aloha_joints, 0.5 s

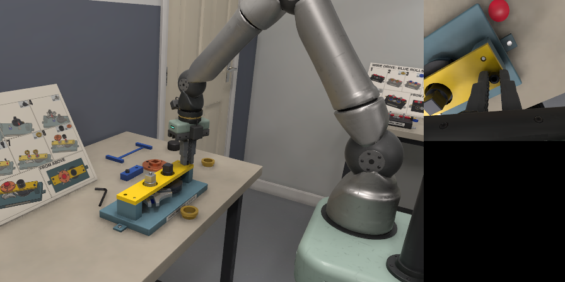R joints 1 28 -6 111 5 42 16, 517 -50 947, 1 0 -100, -44 -90 0, 13. Torso joints 545. Camera 52 833 1360, 38 -86 -33, -90 -43 8
[0.014, 0.486, -0.113, 1.930, 0.084, 0.724, 0.277, 0.12, 0.545]

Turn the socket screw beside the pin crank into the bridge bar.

[-0.031, 0.489, -0.168, 1.930, 0.121, 0.726, 0.463, 0.09, 0.545]
